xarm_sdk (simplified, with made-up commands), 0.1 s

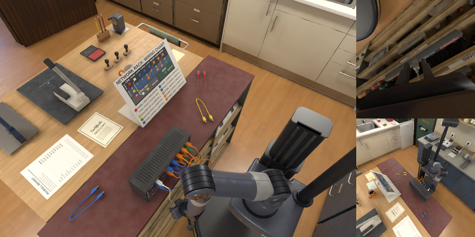R 274 -324 720, -1 -49 -87, 95 -28 15, 32. Base. Camera 551 -113 2005, -47 -33 -82, -58 82 0
arm.set_servo_cartesian([274.0, -324.1, 720.0, 170.6, 27.6, 69.4])
arm.set_gripper_position(244)
base.move(0.0, 0.0, 0.0)

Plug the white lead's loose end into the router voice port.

arm.set_servo_cartesian([273.8, -324.3, 719.6, 170.6, 27.6, 69.4])
arm.set_gripper_position(0)
base.move(0.0, -0.2, 0.0)
